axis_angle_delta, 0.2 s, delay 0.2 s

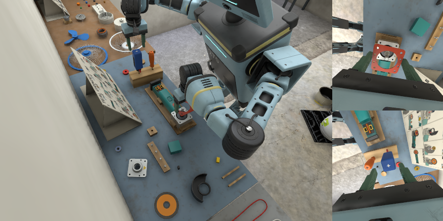R 453 -244 256, 0 0 -100, 100 4 0, 62. L 349 123 148, 0 0 -100, 99 12 0, 82. Base. Camera 660 586 861, -25 -54 -81, -92 39 3

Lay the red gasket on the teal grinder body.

right position: 0.0 0.1 0.0
left position: 0.0 -0.5 -3.4; rotation: -0.02 0.02 1.00 1.3; gripper: 7.9
